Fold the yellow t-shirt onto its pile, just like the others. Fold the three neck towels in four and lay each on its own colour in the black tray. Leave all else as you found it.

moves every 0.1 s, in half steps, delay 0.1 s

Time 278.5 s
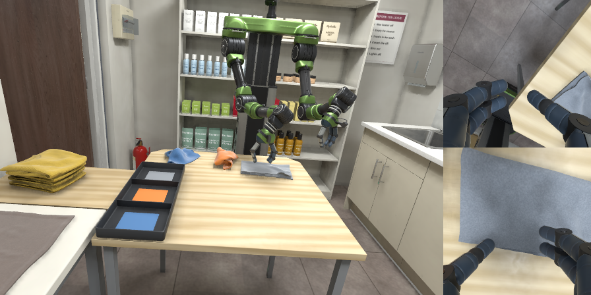C520 R559616542500600500598500519055t500463645i512535647m488535647e541565625 L634593550501600499412500452025t500521645i512480647m488480647e635573636

R528518526502544501500 L550482533501518498500
R526516525500542500500 L547482534501516498500
R520512520500532500500 L533488526501512498500
L518492516
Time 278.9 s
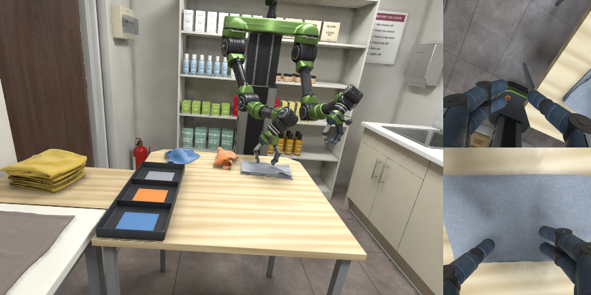C520 R563619545499600500600501496055t500463645i512535647m488535647e543563623 L641590554501600500408500461025t500521645i512480647m488480647e638573637

hold
hold
L499498502500500500500
hold
hold
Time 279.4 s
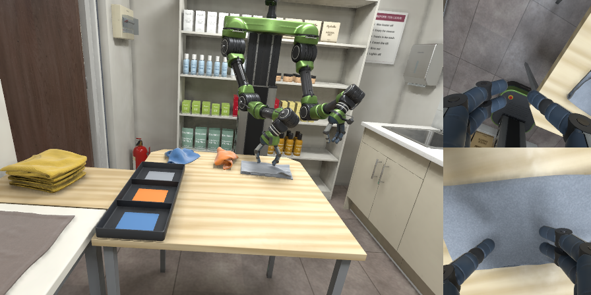C520 R564620546499600500600501490055t500463645i512535647m488535647e544562622 L643590556501600500407501463025t500521645i512480647m488480647e639573637

hold
L496498502
L496496502
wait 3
R499518502500502500500 L498498503
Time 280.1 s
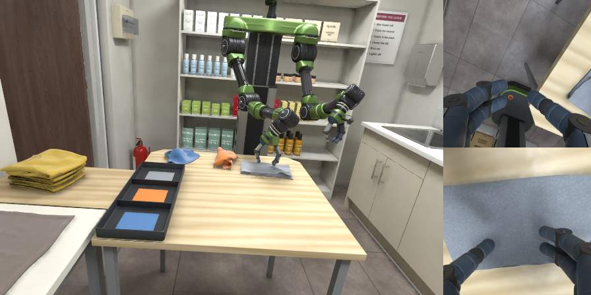C520 R564620546499600500600501490055t500463645i512535647m488535647e544562622 L643590556501600500407501462025t500521645i512480647m488480647e639573637

R500534503
R499540504500504500500
R500532503
R500524503
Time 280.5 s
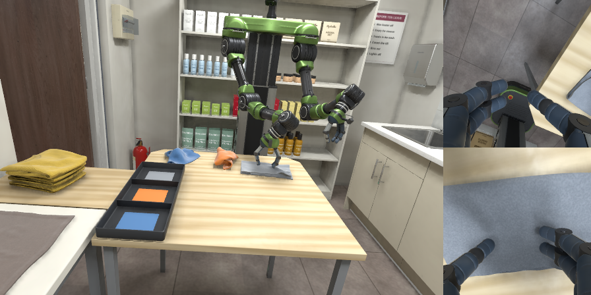C520 R564624546499600500599501489055t500463645i512535647m488535647e544562622 L643589556501600500407501462025t500521645i512480647m488480647e639573637

R499518502
hold
hold
hold
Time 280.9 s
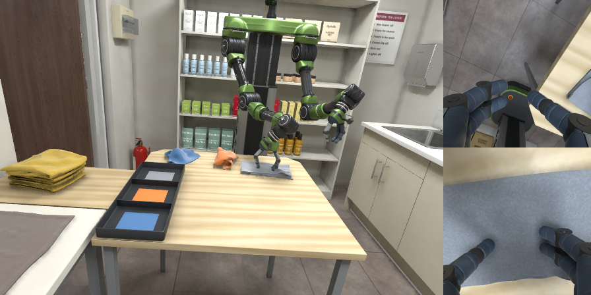C520 R565627546499600500599501488055t500463645i512535647m488535647e545561622 L643589556501600500407501462025t500521645i512480647m488480647e639573637

Ri500501500m500501500
hold
R498502503
Rt500504500i500496500m500496500
Rt500505500i500495500m500495500
Rt500505500
Rt500505500i500495500m500495500
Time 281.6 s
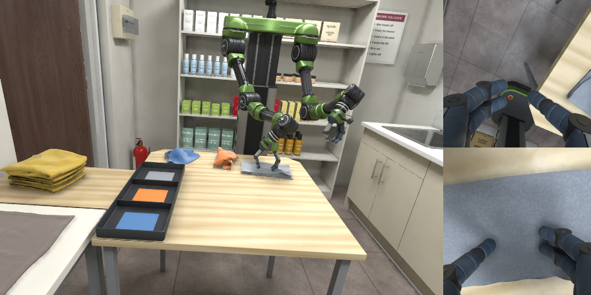C520 R565627546500600500599500488051t500465645i512534646m488534646e545561622 L643590556500600500407501462025t500521645i512480647m488480647e639573637

Rt500505500i500495500m500495500
Rt500505500i500495500m500495500
Rt500505500i500495500m500495500
Rt500505500i500495500m500495500
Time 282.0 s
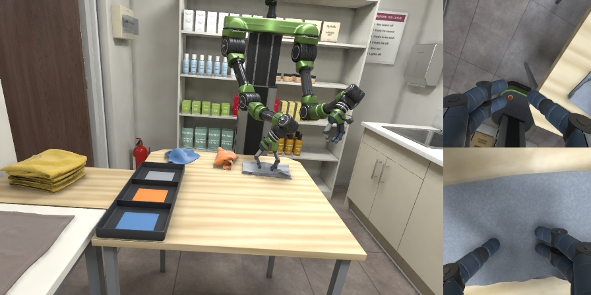C520 R565627546500600500599500488042t500470646i512530646m488529647e545561622 L643589556500600500407500462025t500521645i512480647m488480647e639573637

Rt500505500i500495500m500495500
Rt500505500i500495500m500495500
Rt500506500i500495500m500495500
Rt500506500i500495500m500495500
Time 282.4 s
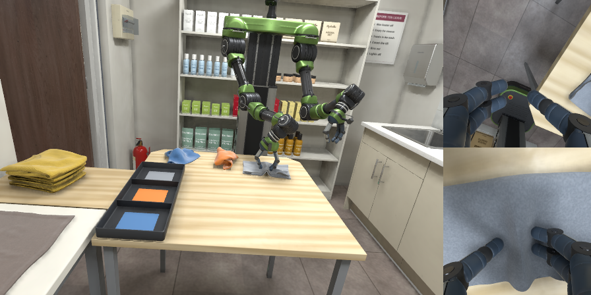C520 R565627546500600500599501488033t500475646i512525646m488525647e545561622 L643589556500600500407500462025t500521645i512480647m488480647e639573637

Rt500506500i500495500m500495500
Rt500506500i500495500m500495500
Rt500506499i500495500m500495500
Rt500506499i500495500m500495500
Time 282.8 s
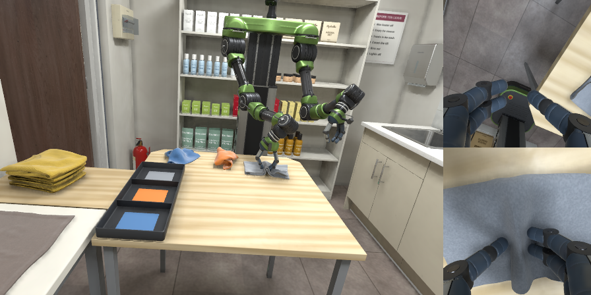C520 R565627546499600500599501488022t500481646i512520646m488520646e545561622 L643589556500600500407500462025t500521645i512480647m488480647e639573637

Rt500506499i500495500m500495500
Rt500505500i500495500m500495500
Rt500505500i500495500m500495500
Rt500501500i500495500m500494500
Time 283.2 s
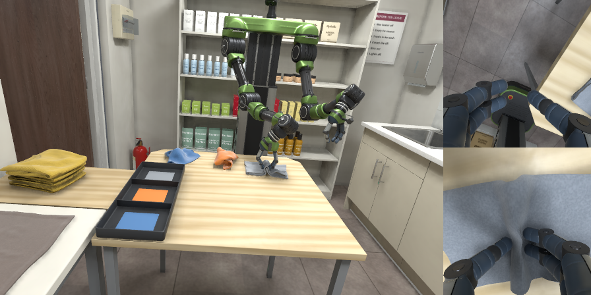C520 R565627546499600500599501488012t500485646i512515647m488515647e545561622 L643589556500600500407500462025t500521645i512480647m488480647e639573637

Ri500494500m500493499
Ri500494500m500493499
R496502502i500493499m500492499
Ri500493499
R495500504i500493499m500498499
R495500504t500504499i500497499m500496499
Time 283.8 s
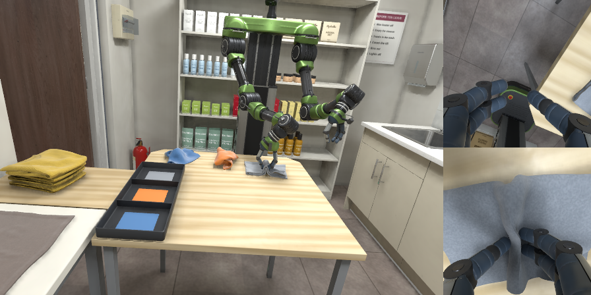C520 R565627546500600500599500488010t500483647i512510648m488511648e545561622 L643590556500600500407500462025t500521645i512480647m488480647e639573637

Rt500511495i500492496m500490496
Rt500520491i500486493m500483493
Rt500527486i500480490m500478489
Ri500480490m500479489
hold
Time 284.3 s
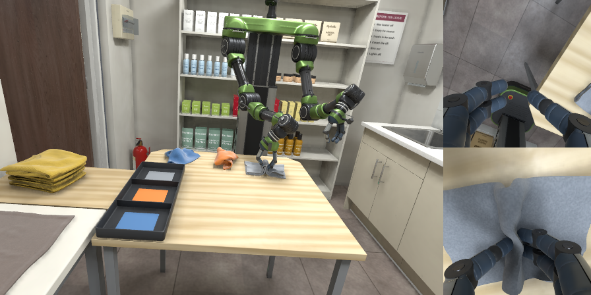C520 R565627546499600500599501488003t500488645i512508646m488508647e545561622 L643589556500600500407501462025t500521645i512480647m488480647e639573637

Rm500480490
R498496503
R498484503500498500500
R495470504500496500500
R496456502500494500500
